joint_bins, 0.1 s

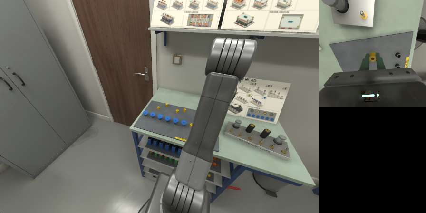R joints 6 37 86 0 57 87, 548 -118 971, 1 0 -100, -100 5 -1, 18. Torso joints 480. Base. Camera -88 31 1533, 73 28 -63, 36 -93 0

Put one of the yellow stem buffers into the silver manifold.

137 127 123 128 134 119 23 128 128 128 128
